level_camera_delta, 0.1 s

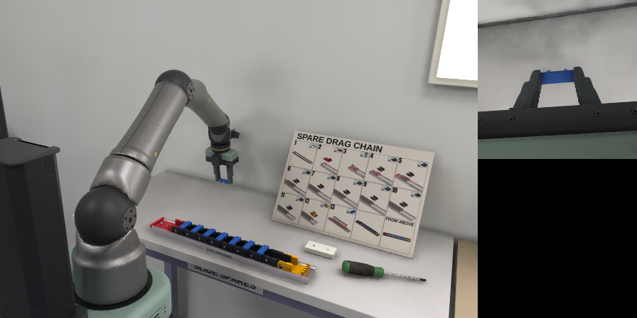R -41 550 1373, 9 98 16, 86 0 -51, 42. Base. Camera 603, 1 32 95, 100 -2 0

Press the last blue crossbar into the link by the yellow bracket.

R513486455500500500490 B500500500
